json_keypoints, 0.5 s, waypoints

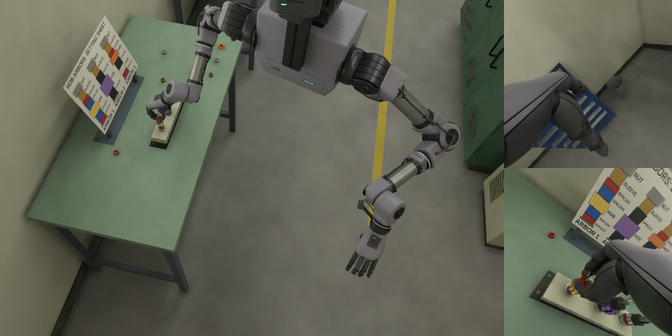R 176 -550 138, 0 0 -100, 22 -98 0, 18, tips 13 29 124, 22 62 126, 5 62 125, -12 43 56, -28 40 51. L 408 432 305, 0 0 -100, -100 0 0, 96, tips 15 12 123, 26 -105 124, 5 -106 125, -16 -106 122, -40 -102 103. Base. Camera 1000 301 1677, -45 -21 -87, -47 88 3
{"right": {"points": [176.3, -550.5, 258.4, 172.1, -531.4, 138.5, 180.5, -568.8, 138.4], "thumb": [13.5, 29.0, 124.1], "index": [21.8, 62.5, 125.8], "middle": [5.0, 62.0, 125.0], "ring": [-11.8, 43.2, 56.0], "little": [-27.7, 40.0, 51.1]}, "left": {"points": [407.8, 432.0, 425.0, 349.9, 432.1, 305.0, 465.9, 432.1, 305.1], "thumb": [15.0, 12.0, 123.1], "index": [25.9, -105.4, 124.4], "middle": [5.0, -106.2, 125.3], "ring": [-16.1, -106.3, 121.7], "little": [-39.7, -102.0, 103.2]}, "base": [0.0, 0.0, 0.000]}

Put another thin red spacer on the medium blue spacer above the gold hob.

{"right": {"points": [175.9, -550.2, 256.6, 173.3, -538.4, 136.6, 178.5, -561.4, 136.6], "thumb": [14.5, 42.0, 121.1], "index": [20.8, 54.5, 123.8], "middle": [5.0, 56.0, 123.0], "ring": [-11.7, 43.2, 56.0], "little": [-27.3, 39.3, 51.8]}, "left": {"points": [407.8, 432.0, 425.0, 349.9, 432.0, 304.9, 465.9, 432.0, 305.0]}, "base": [-0.1, 0.1, 0.000]}
